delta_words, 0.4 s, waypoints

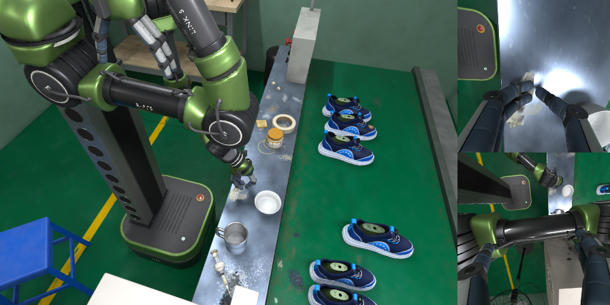R -185 281 467, 0 100 0, 96 0 -29, 126, tips 0 -75 146, 12 74 147, -12 74 147. L 51 913 593, 12 99 -4, 95 -12 -29, 3, tips 0 11 145, 12 -9 146, -12 -9 146. Camera 1680, -1 77 64, 100 1 0

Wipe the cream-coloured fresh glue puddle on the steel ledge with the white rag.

R right 0 tipaway 0 L right 3 down 3 away 14 tipaway 0 open 4t500500500i500496502m500496502
